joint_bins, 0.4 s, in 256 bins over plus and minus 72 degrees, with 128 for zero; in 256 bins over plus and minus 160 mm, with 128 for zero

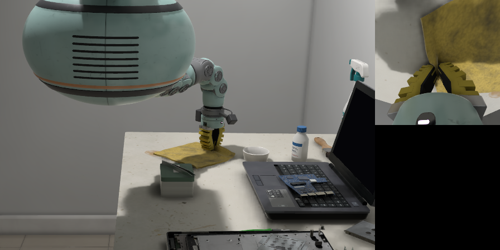R joints 81 12 -27 12 -42 -33 -93, 542 -278 15, -1 0 -100, -70 72 1, 1. Torso joints 586. Camera -1210 -63 580, 96 -8 -27, -7 -100 3

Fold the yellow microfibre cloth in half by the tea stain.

125 127 126 132 122 125 122 6 128
